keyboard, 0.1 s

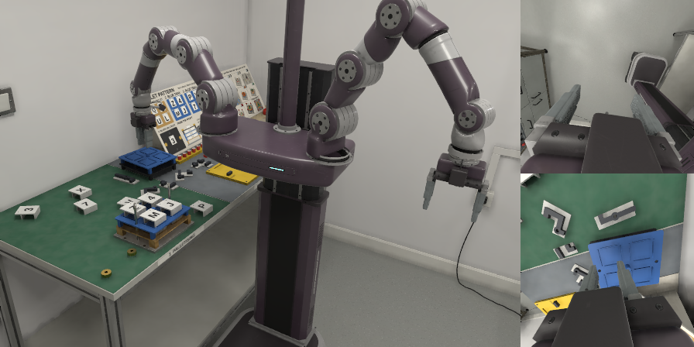R -436 669 1653, 1 100 -1, -82 1 58, 36. L 457 493 884, 0 100 0, -88 0 48, 94. Base. Camera 817, 2 43 90, 100 -4 0

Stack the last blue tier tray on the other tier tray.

R> a1 f5 w18
